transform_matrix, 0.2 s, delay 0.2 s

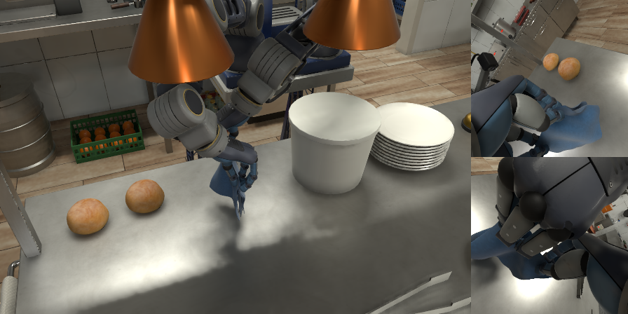R 770 -346 137, 0 0 -100, 4 100 0, 1, tips 13 31 106, 18 45 106, 2 43 106, -11 40 102. L 694 -360 158, 0 0 -100, 9 100 0, 0, tips 13 -26 103, 18 -37 104, 4 -36 104, -11 -38 103. Camera 1358 -541 677, -75 24 -61, 33 95 -3
right matrix: -0.999 0.044 -0.003 0.770 0.044 0.999 0.002 -0.346 0.003 0.002 -1.000 0.137; gripper: 0.001; thumb: 0.013 0.031 0.106; index: 0.018 0.045 0.106; middle: 0.002 0.043 0.106; ring: -0.011 0.040 0.102
left matrix: -0.996 0.088 -0.001 0.694 0.088 0.996 -0.001 -0.360 0.001 -0.001 -1.000 0.158; gripper: 0.000; thumb: 0.013 -0.026 0.103; index: 0.018 -0.037 0.104; middle: 0.004 -0.036 0.104; ring: -0.011 -0.038 0.103

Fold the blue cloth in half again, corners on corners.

right matrix: -0.995 0.095 0.004 0.776 0.095 0.995 0.001 -0.333 -0.004 0.002 -1.000 0.146; gripper: 0.000; thumb: 0.020 0.077 0.076; index: 0.014 0.016 0.090; middle: 0.005 0.028 0.097; ring: -0.011 0.039 0.103
left matrix: -0.995 0.102 -0.002 0.696 0.102 0.995 0.000 -0.338 0.002 -0.001 -1.000 0.151; thumb: 0.019 -0.064 0.082; index: 0.014 -0.015 0.089; middle: 0.005 -0.026 0.098
